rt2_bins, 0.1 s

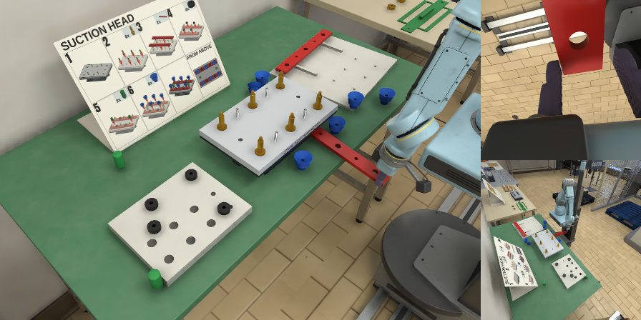R 213 383 7, 10 -1 -99, -2 -100 1, 47. Base. Camera 30 1087 769, 46 -50 -73, -73 -68 0

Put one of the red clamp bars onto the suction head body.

0 134 128 136 128 128 128 87 128 128 128
